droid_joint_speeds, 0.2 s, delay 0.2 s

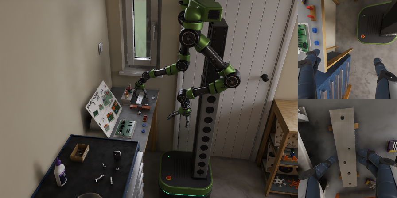R joints 13 -5 75 10 -33 165, 444 -296 828, -4 0 -100, -100 7 4, 55, tips 0 -36 145, 12 35 146, -12 35 146. L joints -10 -54 120 5 -83 1, 114 201 927, 38 -11 -92, -92 9 -39, 126, tips 0 75 145, 12 -74 147, -12 -74 147. Torso joints 841. Base. Camera 201 1791 2083, 7 -85 -52, -100 -8 0

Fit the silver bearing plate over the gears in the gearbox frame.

[0.00, 0.00, 0.00, 0.00, 0.00, 0.00, 0.61, 0.000, 0.019, 0.001, 0.000, -0.021, 0.000, 0.000, -0.021, 0.000, 0.00, 0.00, 0.00, 0.00, 0.00, 0.00, 0.00, 0.000, 0.000, 0.000, 0.000, 0.000, 0.000, 0.000, 0.000, 0.000, 0.000, 0.000, 0.000, 0.00]
